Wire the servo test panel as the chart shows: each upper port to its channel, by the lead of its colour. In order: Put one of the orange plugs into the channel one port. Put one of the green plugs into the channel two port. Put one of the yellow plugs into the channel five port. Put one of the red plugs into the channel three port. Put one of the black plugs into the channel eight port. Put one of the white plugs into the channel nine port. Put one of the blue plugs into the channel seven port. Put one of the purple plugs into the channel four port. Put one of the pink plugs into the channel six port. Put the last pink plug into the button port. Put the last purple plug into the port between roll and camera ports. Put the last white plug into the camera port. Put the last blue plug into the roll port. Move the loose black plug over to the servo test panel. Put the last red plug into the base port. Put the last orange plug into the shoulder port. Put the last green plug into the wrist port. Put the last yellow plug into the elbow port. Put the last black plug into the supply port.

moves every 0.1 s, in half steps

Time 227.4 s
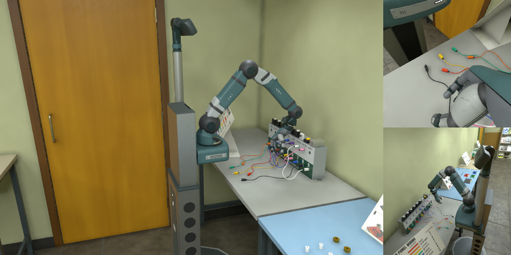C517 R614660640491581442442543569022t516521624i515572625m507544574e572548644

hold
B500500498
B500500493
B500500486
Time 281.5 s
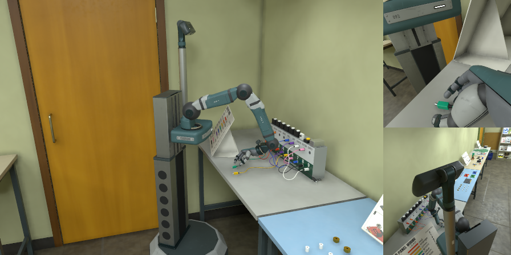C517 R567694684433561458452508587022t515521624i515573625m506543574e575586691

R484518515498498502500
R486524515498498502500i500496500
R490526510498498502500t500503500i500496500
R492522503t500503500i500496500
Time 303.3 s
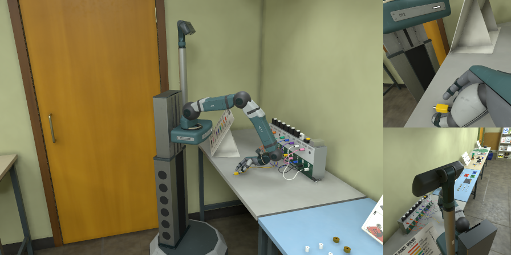C517 R564697662423560478478508597018t515523624i515568626m506544574e569593670

R492524510501496494500t500504500i500494500
R496520503t500504500
R498514500t500504500
R500508500t500505500
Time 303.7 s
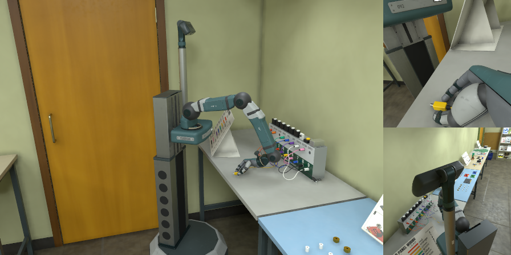C517 R564700663424561477477508597011t516527625i516563626m506544574e570594670

Rt500503499i500496499
Rt501512496i502485495m500500498
Rt502525490i504472488m500500497
Rt504535483i507465480m500500497
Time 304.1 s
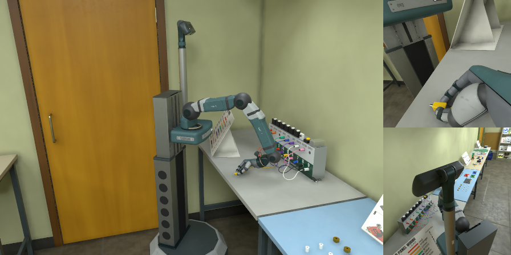C517 R564701662424561477477508597000t516534623i517555624m506544572e570595670

Rt503527488i505474486m500500497
Rt502520493i503481492m500500497
R500500500t501515495i502486494m500500497
Rt502519493i503482492m500500497
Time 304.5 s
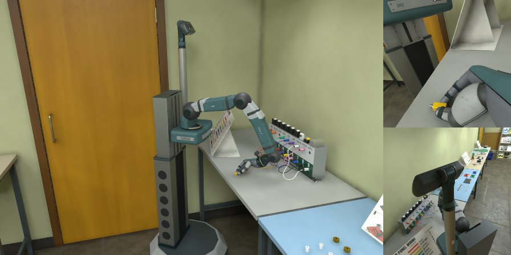C517 R564701663424561477477508597001t515534623i516555624m506544568e570594670

Rt503523490i504479489m500500497
Rt503522491i503479490m500500497
Rt503514495i497486493m500500497
Rt503516494i500484492m500500497
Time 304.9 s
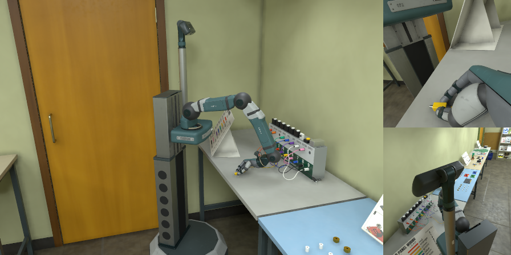C517 R564701663424561477477508597000t515534623i518555624m506544565e570594670

Rt503512496i501487495m500501498
Rm500501498
Rt503516495i503485494
Rt503520492i504481491
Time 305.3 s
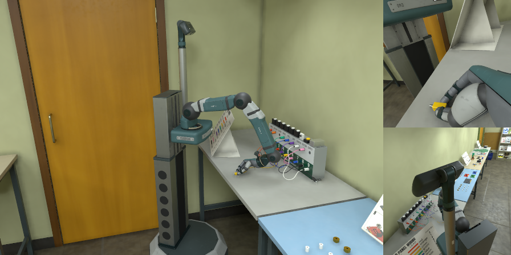C517 R564701663424561477477508597001t516534623i517555624m506545562e570594670

Rt503524490i504477488
R500496500t503521491i504480490
R502486502t503523490i504478489
R505474505498498500500t503519493i503482492
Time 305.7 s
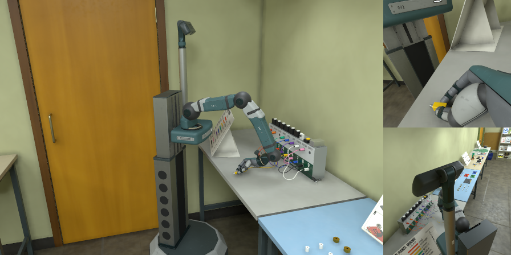C517 R564699663424561477477508597001t516534623i517555624m506545562e569593670

R508464511494500499500t502513496i502487495
R515454518480504500500
R523446524464514500500
R528448530453522500500t502517493i503483492
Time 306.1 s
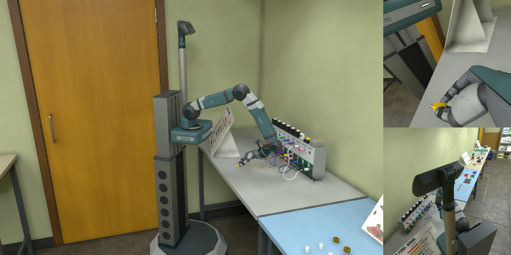C517 R568688667423556470483528594001t516534623i516555624m506545562e568583676

R530452531449528497500t503521492i504479490
R531456529448532495500t503525489i505476487
R531460527450536493500t504528487i506473485
R529464525452538490500t504531484i506470482
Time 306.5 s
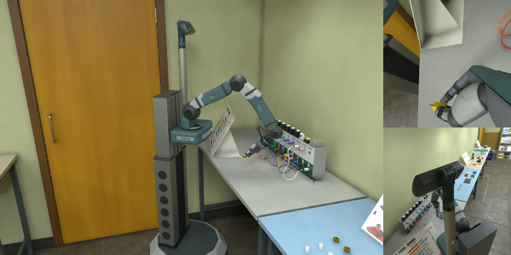C517 R575678674417547469507563578000t516535623i516555624m506545562e565571684

R527468524456540490500t505533483i507469481
R527470524457544487500
R526472522459546487500
R526472520463548486500
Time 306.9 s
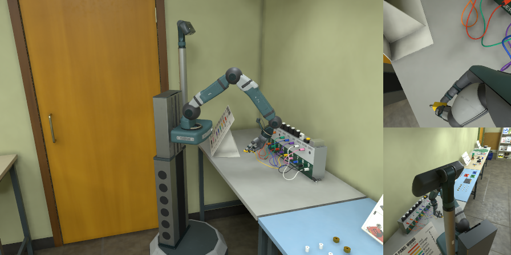C517 R581672680413547483535581547000t516535623i516555624m506545562e560562690

R526474520467548484500
R526476520469550483500
R524478522471552483500
R524478522473554482500
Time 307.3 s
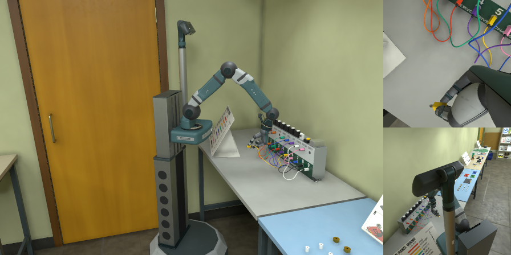C517 R587667686418556504557582509000t516535623i516555624m506545562e553554694

R524478520476554480500
R524480520478554479500
R522482522482556479500
R523484524484556478500
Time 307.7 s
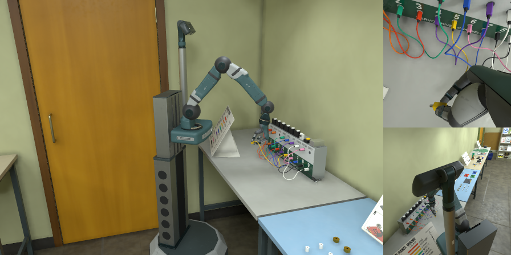C517 R593664692434570526564571471000t516535623i516555624m506545562e545547698

R523484526488556476500
R523484526492556475500
R523486526494556475500
R523490528497556474500t503529486i506471483
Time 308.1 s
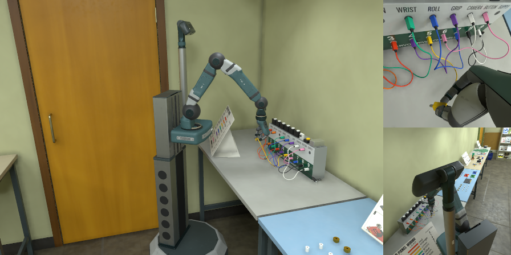C517 R599661699463582543557557441000t516535623i516555624m506545562e537541702

R524492530501556473500t504530485i507470482
R524496534505556473500t504532484i507468481
R526498534509556472500t503529486i506471483
R529502536513554471500t503523490i505476487
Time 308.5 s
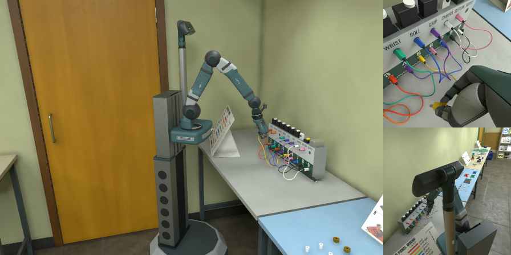C517 R606660706502584555539550423000t516535623i516555624m506545562e531538705

R529506538517552471500t501516494i503483492m500501499
R531510539521552472500t502514495i503485493
R536514542525550471500m501500500
R542518543528548473500t502518493i504481491m500499501
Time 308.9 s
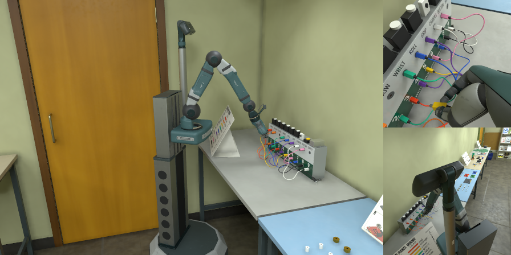C517 R616662715541569559520557420001t516534623i517555624m507546562e533539708

R550520542532546472500t502522491i503477489
R551520536530538476500t503526488i505474486
R548518530525528483500t503529486i506471483
R540512521516518489500t504532484i506468481
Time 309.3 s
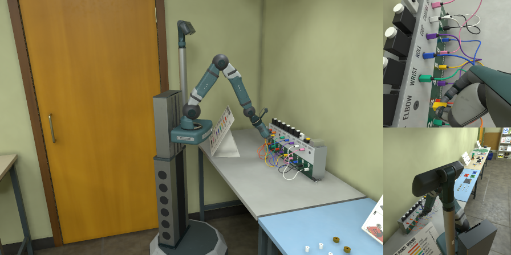C517 R627665723565549558510570429000t515535623i517555624m506545562e542544712

R531506513
R519502507t504531486i506469483
R507500503500500500500t504524490i505475488m500501499
R502498500t502517494i503482492
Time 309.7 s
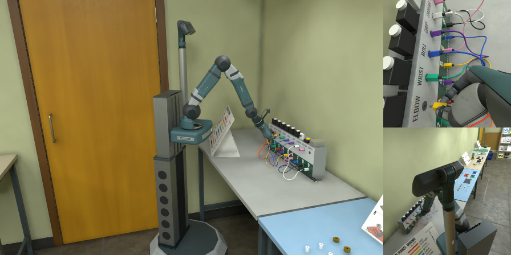C517 R631666724567547557509571431000t515535623i516555625m506545562e546546713

Rt502514496i503484494
hold
Rm500500501
hold
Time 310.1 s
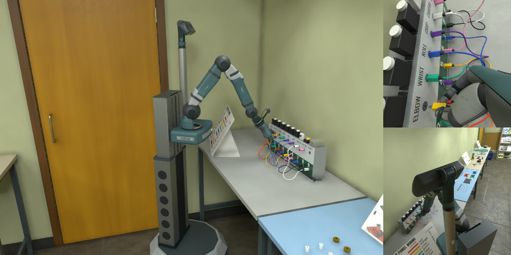C517 R631666724567547557509571430002t515534624i518555625m506546562e545546712

hold
R502500500502502498500t503516494
R504500499
R506500501
R511500502
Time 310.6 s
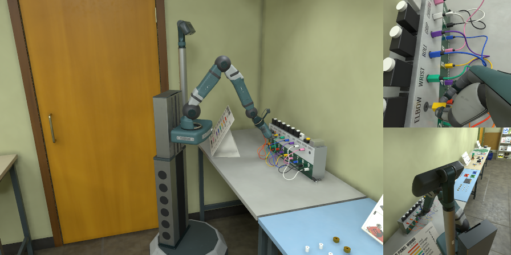C517 R632666724568546557509572431002t515534623i518555625m506546562e546547713

R511498504
R509496506502500500500
R509496506
R512496508t504519493i502480490
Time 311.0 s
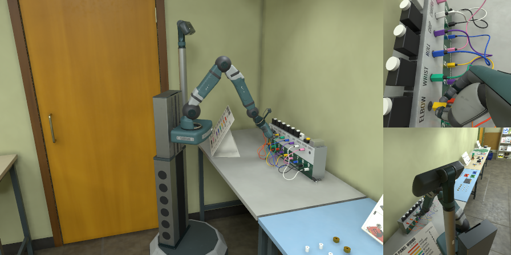C517 R634665725568546557509572431001t516534623i518555625m506546562e547547713

R514498508t505523491i503476488
R516498509502500500500t505526489i504473485
R516498507t505530486i506471483
R516498507t505533483i507467480
